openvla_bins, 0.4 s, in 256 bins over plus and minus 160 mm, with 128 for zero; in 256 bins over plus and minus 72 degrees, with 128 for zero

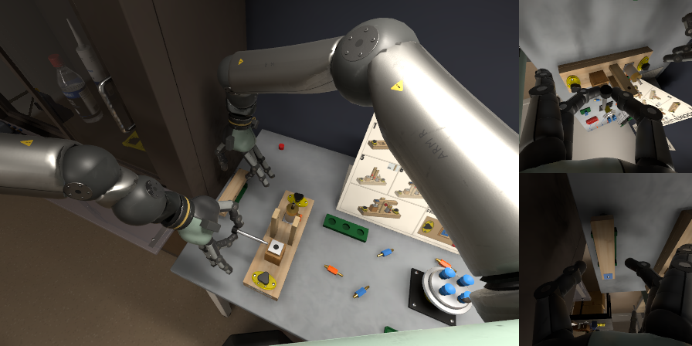R -67 -8 733, -11 78 61, 91 33 -26, 58, tips 0 -39 145, 23 101 131, 0 37 146, -23 102 129. L -55 127 563, 55 37 75, 38 -91 17, 12, tips 0 16 144, 23 -84 143, 0 -13 145, -23 -80 145. Base. Camera 665, 0 -62 -79

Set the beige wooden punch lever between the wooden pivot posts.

128 136 139 128 128 127 119 128 128 128 128 128 128 128 128 128 128 128 128 128 128 128 128 128 128 0 128 128 128 128 128 128 128 128 128 128 128 128 128 128 128
